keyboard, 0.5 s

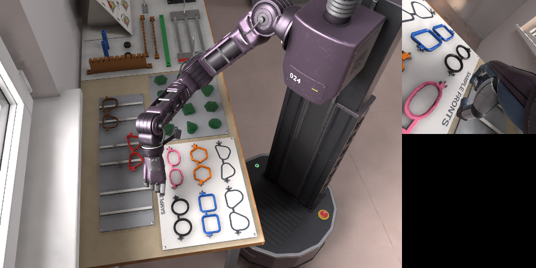R -115 1084 578, -3 100 -2, 15 -1 -99, 21, tips 14 16 90, 14 62 92, 6 37 63, -8 34 55, -18 33 50. Base. Camera 1119, 0 82 58, 100 -1 0

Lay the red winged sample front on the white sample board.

> a58 f1 w80 l1 x1
